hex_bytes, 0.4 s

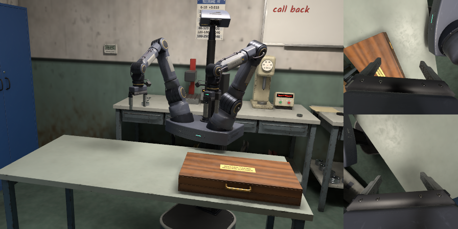R -189 371 1667, 0 100 0, -59 0 -81, 108. L 221 352 1469, 0 100 0, 59 0 81, 108. Base. Camera 636, 1 24 97, 100 -3 0

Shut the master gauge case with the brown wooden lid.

done
